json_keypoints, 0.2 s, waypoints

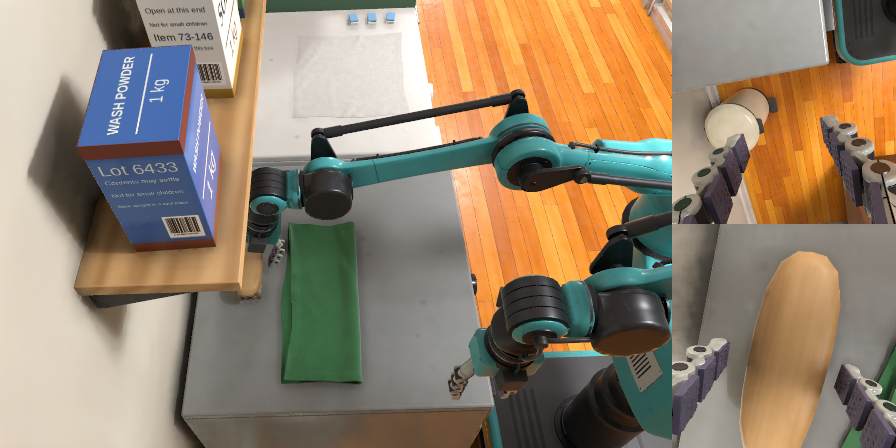R 870 -174 47, 28 -9 -96, -96 -5 -28, 88. L 472 161 183, 7 0 -100, -100 -3 -7, 62. Camera 675 472 1048, 1 -59 -81, -100 2 -3
{"right": {"points": [836.7, -163.3, 161.5, 922.2, -171.2, 61.8, 818.7, -177.0, 31.9]}, "left": {"points": [464.0, 161.5, 302.5, 431.7, 160.2, 179.9, 513.3, 162.6, 185.6]}}

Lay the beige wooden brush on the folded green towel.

{"right": {"points": [836.3, -163.1, 155.3, 921.7, -170.9, 55.6, 818.3, -176.7, 25.7]}, "left": {"points": [464.0, 161.5, 302.4, 431.7, 160.2, 179.8, 513.3, 162.6, 185.5]}}
